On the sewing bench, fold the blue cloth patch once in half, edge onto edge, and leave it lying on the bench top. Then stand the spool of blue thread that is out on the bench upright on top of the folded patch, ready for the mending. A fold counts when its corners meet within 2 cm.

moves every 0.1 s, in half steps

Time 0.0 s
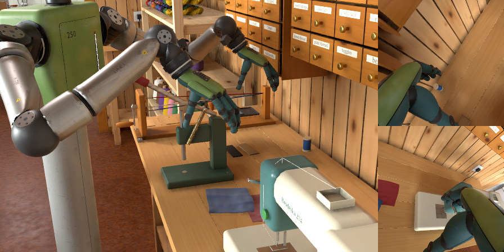C519 R510590504499600500596501474096t515488623i521606624m504606625r487607622l472604602e421579469 L553600624500600501403500526096t515512623i521394624m504394625r487393622l472396602e488589695

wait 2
Ri501500500r500489501l500498501
Ri502500500m501500500r500458494l502476507
Ri502500500m502500500r502437467l506446496
Rm502500500r503449447l507439468
Rr502476457l505461455
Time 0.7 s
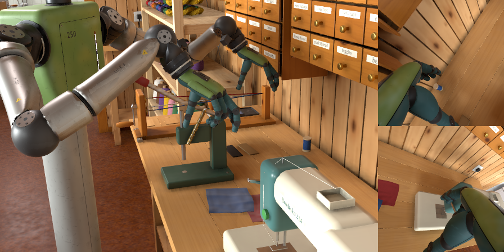C519 R510590504500600500596501474096t515488623i523605624m506606625r489543591l477550598e421579469 L553600624500600501403500526096t515512623i521394624m504394625r487393622l472396602e488589695

Rl501489465
Rr500500496l500501484
Ri501498501r500501495
R499506506500498500500t500506501i500491501m500494500l501500497
R500516515500496500500t500511501i500486501m500488500
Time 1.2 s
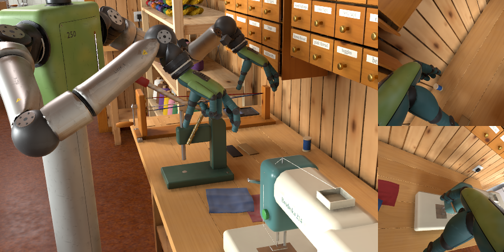C519 R510591505500600500597500474096t515489623i524602625m506605625r490540567l479539561e421579469 L553600624500600501403500526096t515512623i521394624m504394625r487393622l472396602e488589695

R500526524500494500500t500511501i500488500m500488500
R502534531500494500500t500512500i500490500m500488500
R501540538500496500500t500513500i500489500m500488500
R501546544500494500500t500513500i500489500m500488500
R502548546500494500500t500513500i500489500m500488500
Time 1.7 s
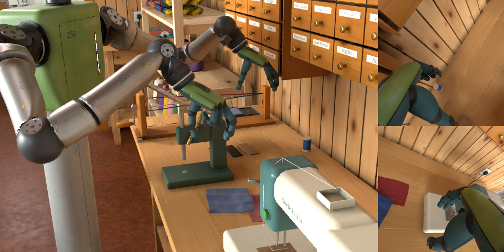C519 R510600514500600500598500479059t515509624i523582626m506585625r490540567l479539560e422585472 L553600624500600501403500526096t515512623i521394624m504394625r487393622l472396602e488589695

R502550546500494500500t500511500i500488500m500488500
R502548545500494500500t500510500i500488500m500488500
R500548546500494500500t500509500i500494500m500489500
R500548546501496498500t500509500i500495500m500495500
R502548545501496498500t500503500m500496500
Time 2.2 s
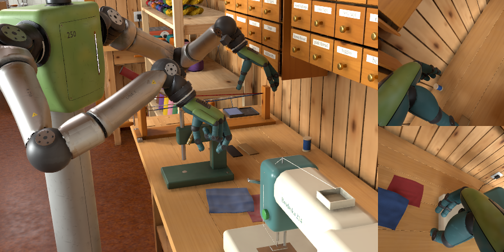C519 R511614527500600500599500484029t515524624i523568626m506568625r490540567l479539560e424592478 L553600624500600501403500526096t515512623i521394624m504394625r487393622l472396602e488589695

R502550545500494500500t500503500
R502548546500494500500t500506499i500495499m500495499r500500499l500500499
R500548546500494500500t500502500i500499500m500499500
R502548546500494500500e506518520
R502548546500494500500i500502500
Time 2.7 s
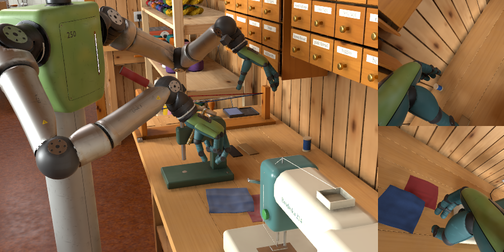C519 R511627539500600500599500490021t515529624i523565626m506565625r490540566l479539559e426599484 L553600624500600501403500526096t515512623i521394624m504394625r487393622l472396602e488589695

R501548544500494500500
R500550546501494498500
R501550542501494498500
R502552540500494500500
R501556538500496500500
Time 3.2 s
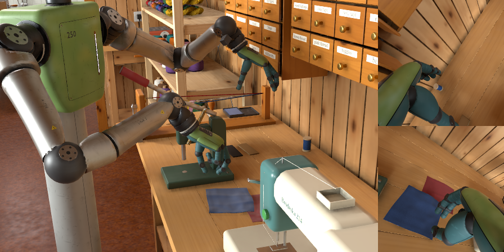C519 R512640550500600500600500495022t515528624i523566625m506565625r490540566l479539559e427606492 L553600624500600501403500526096t515512623i521394624m504394625r487393622l472396602e488589695

R500556530500494500500
R501556522500494500500
R501554513500494500500
R500546504501494498500e490508502
R500532500501494498500e493502497
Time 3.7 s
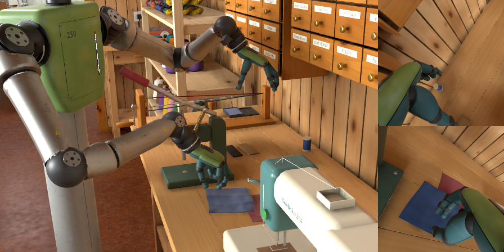C519 R512655557499600500600501501023t515528624i523566625m506565625r490540566l479539559e426610496 L553600624500600501403500526096t515512623i521394624m504394625r487393622l472396602e488589695

R498524499
R498512499500498500500
R501504498500498500500
hold
R500500500
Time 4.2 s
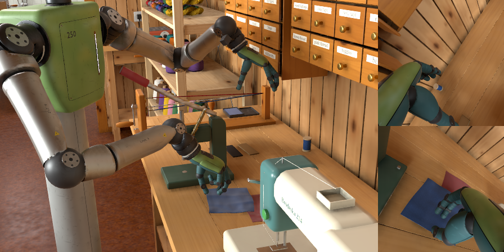C519 R512659556500600500600500504023t515528624i523566625m506565625r490540566l479539559e425611496 L553600624500600501403500526096t515512623i521394624m504394625r487393622l472396602e488589695

hold
R498506499
R499512497
R500516496
R500518496
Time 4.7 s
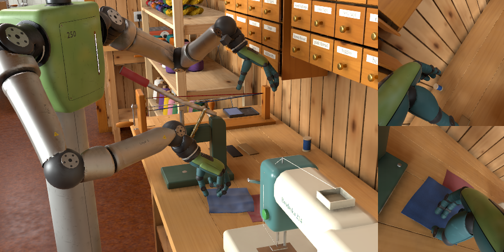C519 R512661556500600500600500504023t515528624i523566625m506565625r490540566l479539559e424611496 L553600624500600501403500526096t515512623i521394624m504394625r487393622l472396602e488589695

R500516496
R499512497
R500508500
R500508500
R500508500
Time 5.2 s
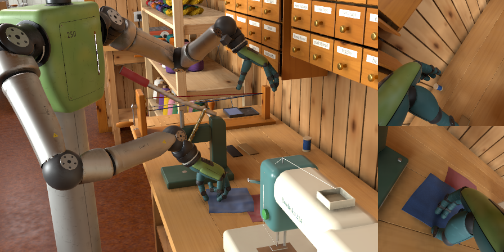C519 R512664555500600500600500504022t515528624i523566625m506565625r490540566l479539559e424612497 L553600624500600501403500526096t515512623i521394624m504394625r487393622l472396602e488589695

R500510500
hold
R498510499m501501500
hold
Rm501502500
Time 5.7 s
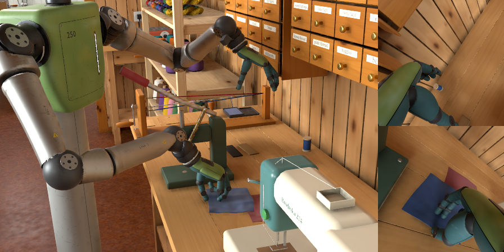C519 R512664555500600500600500504023t514527624i523565625m507565625r490540566l479539559e424612497 L553600624500600501403500526096t515512623i521394624m504394625r487393622l472396602e488589695

hold
Rt501501500i501501501
hold
Rt501505499i500499500m499499500
R500510500t501513497i499495499m499494499r500501498l500501498
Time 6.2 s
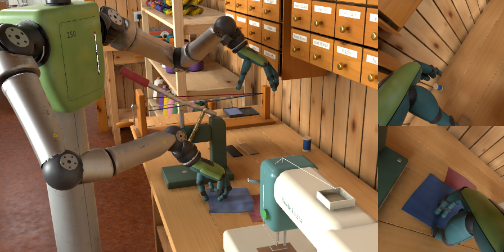C519 R512664555500600500600500504023t515527624i524565625m507566625r490540566l479539559e424612497 L553600624500600501403500526096t515512623i521394624m504394625r487393622l472396602e488589695

R502510501t502518495i499493498m499492498r500500497l501500497
Rt502519493i499491497m500491496r500500497l501500497
R501508498t501513495i499492497m500493497r500500497l501501498
R503508499i499495499r500500497l501500498
Rt500506498r500500497l500500498
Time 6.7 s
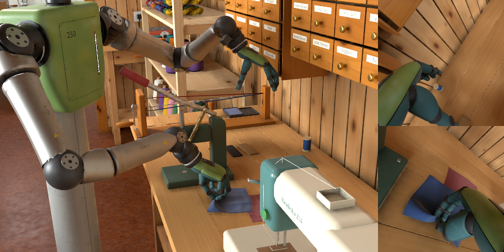C519 R513665556501600500600499504000t516545620i523557623m506557622r490540561l479540555e424612497 L553600624500600501403500526096t515512623i521394624m504394625r487393622l472396602e488589695

R503508499t501507498i500496499m500497499r500500497l500500498
Rt501508498i500495499m500496500r500501497l500500498
R503508499t501509497m500496499l500501498
R504508500i499495499r500501498l500501498
R504510500t501511496i499494498m499495498
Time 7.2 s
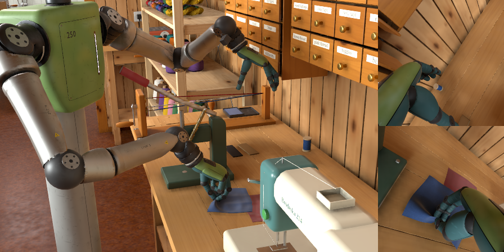C519 R514665555501600500600499504000t516544621i523556623m507556623r490541558l478541552e425612498 L553600624500600501403500526096t515512623i521394624m504394625r487393622l472396602e488589695

Rr500501499l500501499
hold
Rr499501499
Rr499501499
Rm500495498r500502499
